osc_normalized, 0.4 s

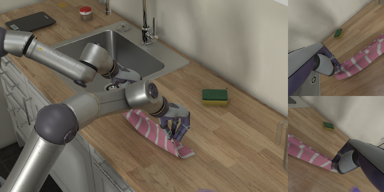R 610 -156 96, 1 0 -100, 100 7 1, 0, tips 16 40 137, 23 54 138, 6 53 137, -12 53 133. L 590 74 96, 0 1 -100, -100 -8 0, 0, tips 17 -42 138, 23 -56 138, 6 -51 137, -12 -53 134. Camera -16 -1074 1042, 40 71 -58, 85 -52 -4

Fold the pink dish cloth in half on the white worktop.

[-0.279, -0.022, -0.277, 0.000, 0.000, 0.000, 0.99, 0.000, 0.000, 0.000, 0.000, 0.000, 0.000, 0.000, 0.000, 0.000, 0.000, 0.000, 0.000, -0.285, -0.018, -0.276, 0.000, 0.000, 0.000, 1.00, 0.000, 0.000, 0.000, 0.000, 0.000, 0.000, 0.000, 0.000, 0.000, 0.000, 0.000, 0.000]
